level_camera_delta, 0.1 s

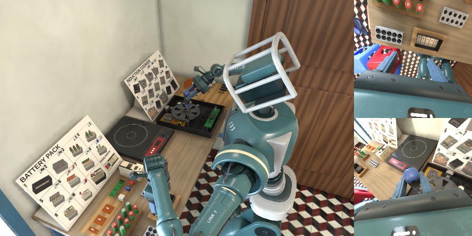R 19 835 1195, -77 58 -26, -31 1 95, 32. L -103 886 587, 0 100 1, 40 -1 91, 80. Base. Camera 1856, -3 64 77, 100 4 0

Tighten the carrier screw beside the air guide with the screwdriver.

R503484505500498501468 L500500500 B500500500
